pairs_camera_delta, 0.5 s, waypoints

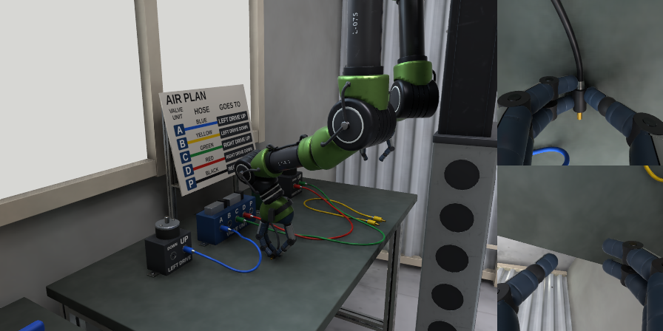R 467 -35 1509, -13 87 48, -99 -12 -4, 45, tips 0 -32 146, 12 31 147, -12 30 146. L 72 227 1080, -1 96 29, 90 14 -42, 7, tips 0 12 144, 12 -11 146, -12 -12 147. Base. Camera 516, -2 -97 -25

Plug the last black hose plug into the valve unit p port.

R: position x=+1 y=+0 z=-1 rotation rx=+0.1 ry=+0.0 rz=+0.1 grip=-1 thumb thumb_x=+0 thumb_y=+0 thumb_z=+0 index index_x=+0 index_y=+0 index_z=+0 middle middle_x=+0 middle_y=+0 middle_z=+0 | L: position x=+2 y=-56 z=+36 rotation rx=+9.4 ry=+23.0 rz=+16.1 grip=-7 thumb thumb_x=+0 thumb_y=-23 thumb_z=-12 index index_x=+0 index_y=+19 index_z=-9 middle middle_x=+0 middle_y=+20 middle_z=-9 | base forward=+0 left=+0 turn_left=+0.0
